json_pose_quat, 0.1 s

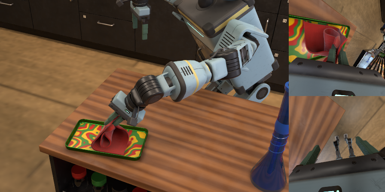R 459 20 205, 0 0 -100, 0 -100 0, 110. L 727 461 100, 54 -35 -76, 63 -43 65, 9. Camera 965 1403 891, -29 -76 -57, -94 35 1
{"right": {"position": [0.459, 0.020, 0.205], "rotation": [0.000, -1.000, 0.000, 0.000], "gripper": 0.110}, "left": {"position": [0.727, 0.461, 0.100], "rotation": [0.301, 0.828, 0.442, 0.167], "gripper": 0.009}}

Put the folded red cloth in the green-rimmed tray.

{"left": {"position": [0.727, 0.458, 0.097], "rotation": [0.299, 0.829, 0.442, 0.166], "gripper": 0.005}}
